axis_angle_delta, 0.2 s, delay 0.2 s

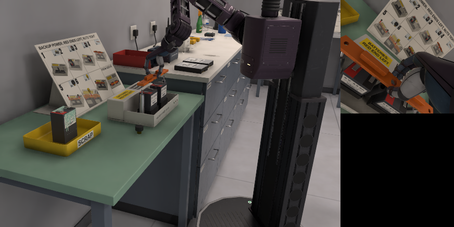R 470 -62 159, 0 0 -100, 85 -52 0, 21, tips 13 22 104, 19 55 105, 5 55 105, -8 34 48, -18 34 44. Base. Camera 677 1200 484, -20 -91 -35, -98 20 4

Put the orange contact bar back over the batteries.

position: -0.1 0.0 -1.1; rotation: -0.17 0.98 0.14 0.2; gripper: 0.6; thumb: 0.2 2.2 -0.8; index: -0.1 -1.2 -0.4; middle: -0.1 -1.0 -0.4; ring: 0.0 0.1 -0.1; little: 0.0 0.1 -0.1
base: 0.0 0.0 0.0
